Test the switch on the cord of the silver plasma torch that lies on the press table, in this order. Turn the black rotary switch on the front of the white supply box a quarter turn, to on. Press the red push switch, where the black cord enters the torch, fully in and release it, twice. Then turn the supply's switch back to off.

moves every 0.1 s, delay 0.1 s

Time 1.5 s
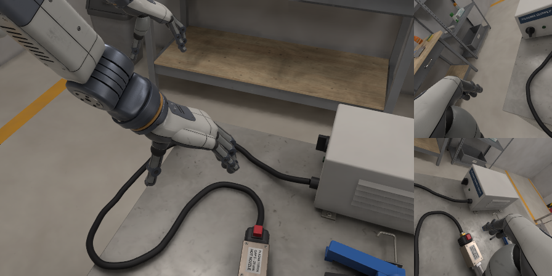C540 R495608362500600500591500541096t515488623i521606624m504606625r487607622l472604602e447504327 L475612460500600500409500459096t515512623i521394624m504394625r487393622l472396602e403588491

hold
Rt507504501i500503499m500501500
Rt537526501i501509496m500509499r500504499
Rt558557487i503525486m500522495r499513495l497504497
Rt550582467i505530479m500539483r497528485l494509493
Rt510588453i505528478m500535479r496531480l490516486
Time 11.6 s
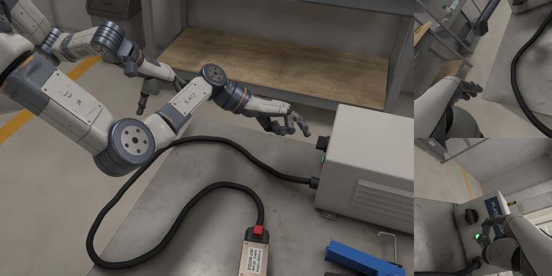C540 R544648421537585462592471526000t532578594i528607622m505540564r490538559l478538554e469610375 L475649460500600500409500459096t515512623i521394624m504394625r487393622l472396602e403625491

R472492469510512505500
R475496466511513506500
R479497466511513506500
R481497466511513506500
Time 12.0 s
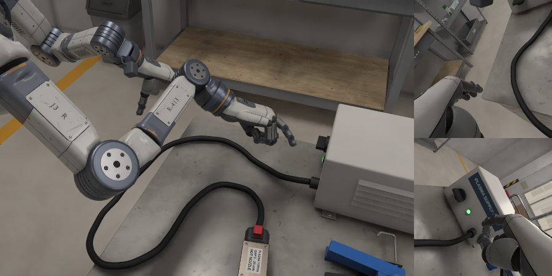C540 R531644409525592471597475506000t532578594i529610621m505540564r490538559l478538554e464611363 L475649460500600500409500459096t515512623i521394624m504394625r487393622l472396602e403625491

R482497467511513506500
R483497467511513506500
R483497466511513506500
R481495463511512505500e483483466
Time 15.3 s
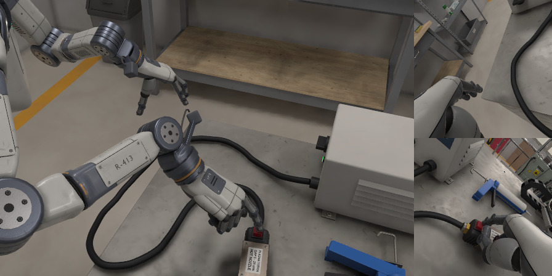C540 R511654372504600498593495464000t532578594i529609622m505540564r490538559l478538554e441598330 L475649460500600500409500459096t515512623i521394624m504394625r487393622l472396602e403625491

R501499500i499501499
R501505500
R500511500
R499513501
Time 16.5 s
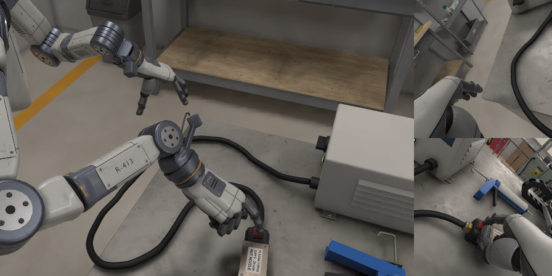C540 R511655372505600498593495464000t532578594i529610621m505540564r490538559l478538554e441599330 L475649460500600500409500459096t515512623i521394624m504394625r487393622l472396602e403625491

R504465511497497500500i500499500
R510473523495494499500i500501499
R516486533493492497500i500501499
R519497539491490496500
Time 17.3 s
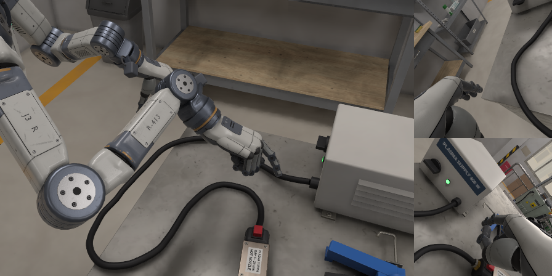C540 R523643396516596478598482490000t532578594i529610621m505540564r490538559l478538554e459609352 L475649460500600501409500459096t515512623i521394624m504394625r487393622l472396602e403625491

R521501539489487494500
R523502540489487494500
R524503540490487495500
R524503541491488495500e515497535
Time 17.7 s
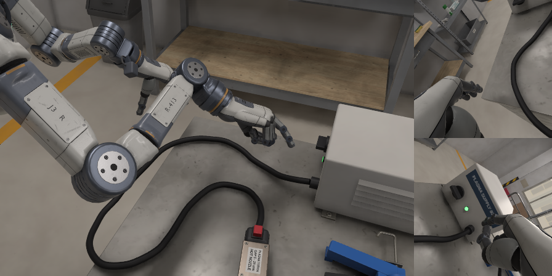C540 R534644413529590466596474513000t532578594i529610621m505540564r490538559l478538554e466611368 L475649460500600501409500459096t515512623i521394624m504394625r487393622l472396602e403625491

R525504541492490495500e514495537
R527509534493492496500e511495536
R528514525495494497500e508495531
R525516511
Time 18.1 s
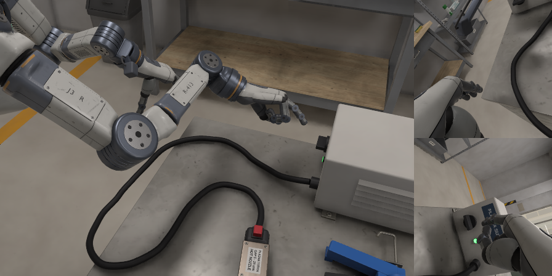C540 R546646429539583460591471529000t532578594i529610621m505540564r490538559l478538554e471609384 L475649460500600500409500459096t515512623i521394624m504394625r487393622l472396602e403625491

R519516500
R511511497
hold
hold
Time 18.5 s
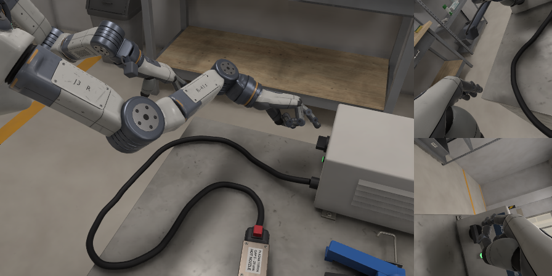C540 R553651430540582459590471531000t532578594i529610621m505540564r490538559l478538554e472608387 L475649460500600500409500459096t515512623i521394624m504394625r487393622l472396602e403625491

hold
hold
hold
R503505498
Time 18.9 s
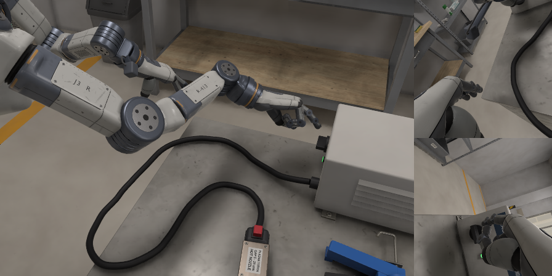C540 R553651430541582460590471531000t532578594i529610621m505540564r490538559l478538554e472608387 L475649460500600500409500459096t515512623i521394624m504394625r487393622l472396602e403625491

R507510496
R507510497
R505509497
R503509498
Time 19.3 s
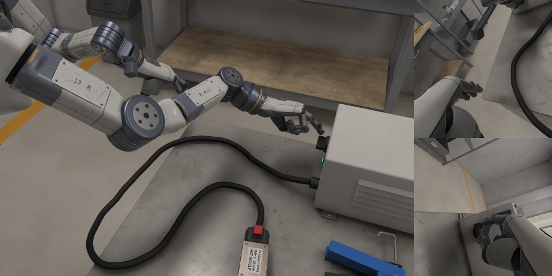C540 R556655429540582460591471531000t532578594i529610621m505540564r490538559l478538554e472608389 L475649460500600500409500459096t515512623i521394624m504394625r487393622l472396602e403625491

R501510500
R500510501
R500511501
R500512500
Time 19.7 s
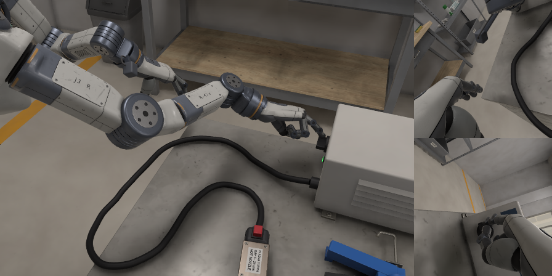C540 R556658429542582461590469531000t532578594i526611621m505540564r490538559l478538554e471608391 L475649460500600500409500459096t515512623i521394624m504394625r487393622l472396602e403625491

R499514498
R499514496i503497501
R498511495i503496501
R496507492i502495502
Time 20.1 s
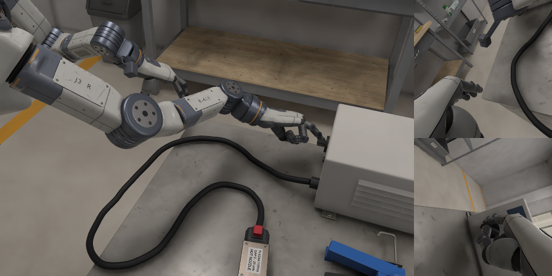C540 R556662429542582461590469531000t532578594i529613620m505540564r490538559l478538554e470609391 L475649460500600500409500459096t515512623i521394624m504394625r487393622l472396602e403625491

R495504491i501494502
R496503493
Ri499493503
Ri498493503
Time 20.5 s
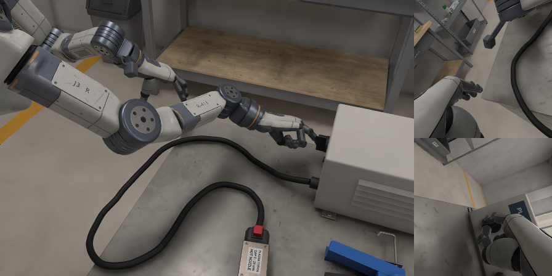C540 R555663427541582461590470531000t532578594i532613620m505540564r490538559l478538554e470610389 L475649460500600500409500459096t515512623i521394624m504394625r487393622l472396602e403625491

Ri497492503
R499501498i496491503
R499500503i496490504
R498497507i496490504
R491493510i497491503
R484488511
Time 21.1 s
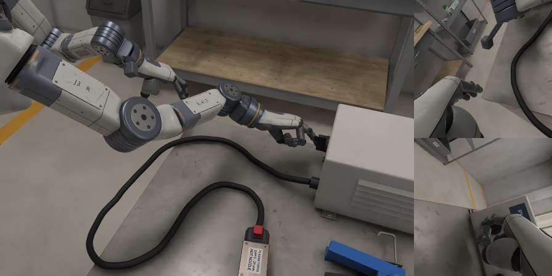C540 R554662429540582460590471531000t532578594i529606623m505540564r490538559l478538554e470610390 L475649460500600500409500459096t515512623i521394624m504394625r487393622l472396602e403625491

R477481512i500502499
R473475512i501506498
R471469510i501507498e499501488
R472467506e501499489
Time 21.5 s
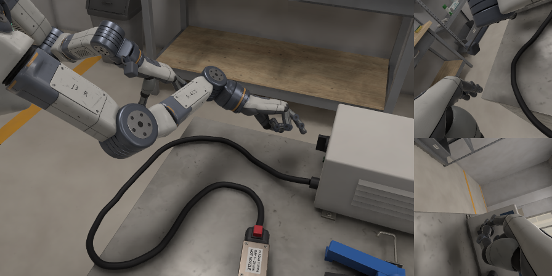C540 R545654434541582460590470531000t532578594i528606623m505540564r490538559l478538554e468612387 L475649460500600500409500459096t515512623i521394624m504394625r487393622l472396602e403625491

R473468505e501499493
R474471506
R478475506
R484480505
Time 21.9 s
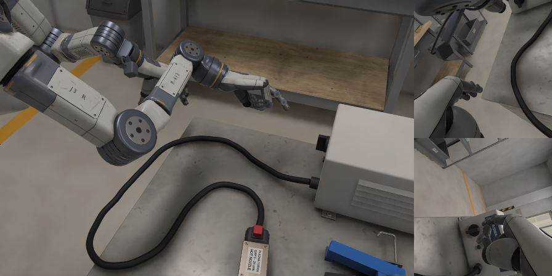C540 R532639437541582461590470531000t532578594i528610622m505540564r490538559l478538554e468612383 L475649460500600500409500459096t515512623i521394624m504394625r487393622l472396602e403625491

R492489503
R498496501
hold
hold
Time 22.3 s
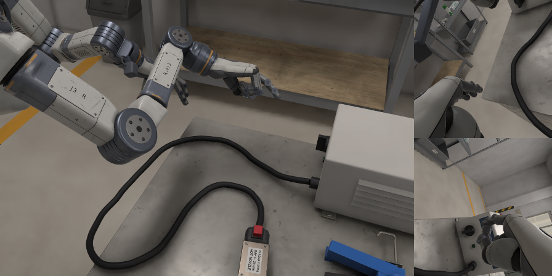C540 R529635438541582460590470531000t532578594i528610622m505540564r490538559l478538554e469612384 L475649460500600500409500459096t515512623i521394624m504394625r487393622l472396602e403625491

hold
hold
hold
hold
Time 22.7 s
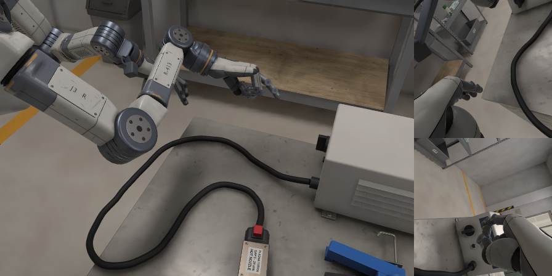C540 R529635438540582460590471531000t532578594i528610622m505540564r490538559l478538554e469612384 L475649460500600500409500459096t515512623i521394624m504394625r487393622l472396602e403625491

hold
hold
hold
hold
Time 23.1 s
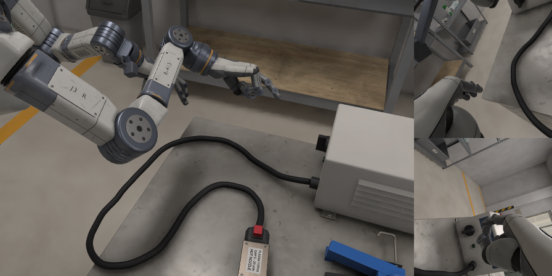C540 R529635438540582460590471531000t532578594i528610622m505540564r490538559l478538554e469612384 L475649460500600500409500459096t515512623i521394624m504394625r487393622l472396602e403625491

done
